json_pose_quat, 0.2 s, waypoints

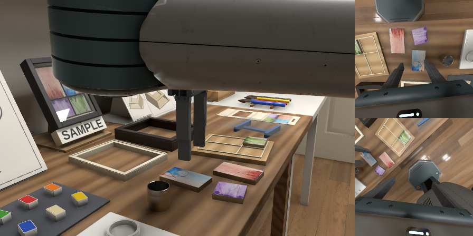R 273 -1 232, 0 0 -100, -76 -65 0, 128. L 522 147 70, 0 -1 -100, -10 100 -1, 71. Base. Camera 243 695 297, 48 -84 -26, -87 -49 -1
{"right": {"position": [0.273, -0.001, 0.232], "rotation": [0.002, 0.909, -0.416, 0.000], "gripper": 0.128}, "left": {"position": [0.522, 0.147, 0.070], "rotation": [0.001, -0.049, 0.999, -0.005], "gripper": 0.071}, "base": [0.000, 0.000, 0.000]}

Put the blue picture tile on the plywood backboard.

{"right": {"position": [0.273, -0.002, 0.232], "rotation": [0.001, 0.911, -0.413, -0.003]}, "left": {"position": [0.528, 0.168, 0.046], "rotation": [-0.002, 0.034, 0.999, -0.002]}}
